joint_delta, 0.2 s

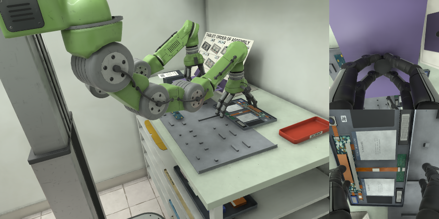R joints -25 39 21 49 127 138 -29, 605 42 28, 2 0 -100, -100 -2 -2, 126, tips 18 -83 141, 18 84 141, -18 84 141, -18 -83 141. L joints 11 -6 87 37 113 161 -87, 523 269 103, 3 -5 -100, 99 -12 4, 4, tips 21 6 144, 18 -14 143, -18 -7 146, -18 3 146. Torso joints 652. Base. Camera 65 -772 540, 23 86 -45, 94 -31 -12

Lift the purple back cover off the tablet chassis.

R500486502523503480511500i500500500m500500500r500500499 L500501499500500500500496t497482490i500522489m500535478r500467478
